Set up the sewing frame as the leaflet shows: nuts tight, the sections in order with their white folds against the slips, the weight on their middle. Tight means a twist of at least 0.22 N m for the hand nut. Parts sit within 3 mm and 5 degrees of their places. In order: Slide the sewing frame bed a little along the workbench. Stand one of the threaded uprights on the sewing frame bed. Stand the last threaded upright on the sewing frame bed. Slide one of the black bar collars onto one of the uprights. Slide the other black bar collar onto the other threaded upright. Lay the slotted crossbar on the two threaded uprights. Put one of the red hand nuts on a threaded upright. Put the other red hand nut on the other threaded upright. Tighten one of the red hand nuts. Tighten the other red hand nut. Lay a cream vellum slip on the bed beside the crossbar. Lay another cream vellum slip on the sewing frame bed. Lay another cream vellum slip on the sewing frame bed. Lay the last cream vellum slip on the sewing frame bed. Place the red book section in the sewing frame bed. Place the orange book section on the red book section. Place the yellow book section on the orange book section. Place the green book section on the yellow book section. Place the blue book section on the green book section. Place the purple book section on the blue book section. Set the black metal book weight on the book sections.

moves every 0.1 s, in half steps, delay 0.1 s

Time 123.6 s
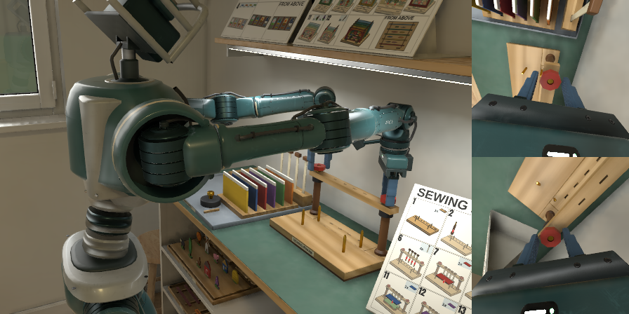C517 R598610514501600500502500600047e545551461 L565610575500600500587500550047e492568583

R500498500498432499460 L500498500500432500460
R500500500500476500460 L500500500500478500460
R500500500500496500462 L501502498500498500463
hold
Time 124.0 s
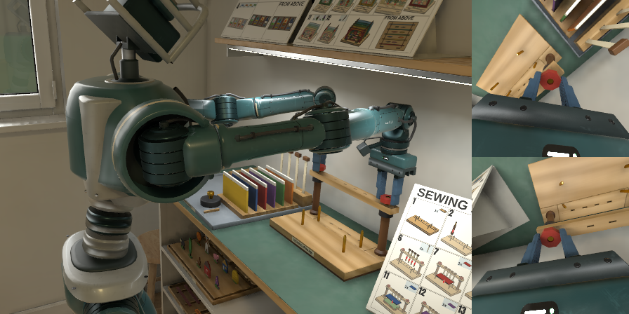C517 R598610514501600500452501588037e545551461 L565610575500600500550500586036e492568583

hold
L500502500
hold
hold
R502502501502550501500 L500502500500548500500
